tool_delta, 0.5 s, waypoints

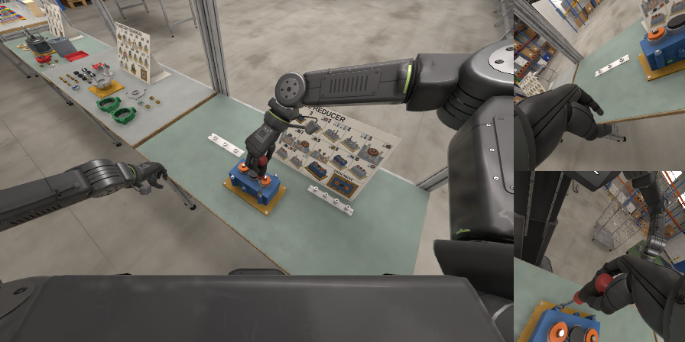R 13 392 287, 0 100 0, -80 0 -61, 23, tips 13 22 104, 21 58 105, 6 58 105, -8 36 47, -18 35 42. L -322 508 296, 0 100 0, -17 0 -99, 10, tips 13 -24 105, 13 -56 106, 5 -37 62, -9 -34 55, -18 -33 50. Base. Head 0 56. Camera 1550, 0 83 56, 100 0 0

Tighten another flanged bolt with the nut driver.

R499500501500499509485t502521493i497488497m499489496r500500500l501499501 L500500500500500500499t500501500i500500500m500501499r500500500l500500500 B500500501 E499500
